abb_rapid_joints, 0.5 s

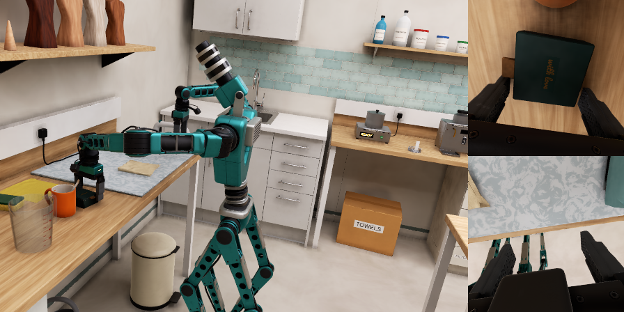R joints 124 61 -115 119 106 -88 52, 379 -260 142, 0 -1 -100, 3 -100 1, 93. L joints 97 50 -111 82 97 -76 -71, 516 316 16, 0 0 -100, 98 -21 0, 94. Torso joints 198. Camera -297 1575 677, 20 -93 -30, -97 -24 10
T_ROB_R: MoveAbsJ [124.3,61.4,-115.3,118.8,106.2,-87.6,51.7], vmax, fine, tool0;
T_ROB_R: g_MoveTo 92.7;
T_ROB_L: MoveAbsJ [97.2,49.6,-110.6,81.9,96.9,-75.8,-71.2], vmax, fine, tool0;
T_ROB_L: g_MoveTo 93.9;
Set_torso [198.3];

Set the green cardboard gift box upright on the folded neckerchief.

T_ROB_R: MoveAbsJ [124.3,61.2,-115.3,118.7,106.2,-87.6,51.8], vmax, fine, tool0;
T_ROB_L: g_MoveTo 88.0;
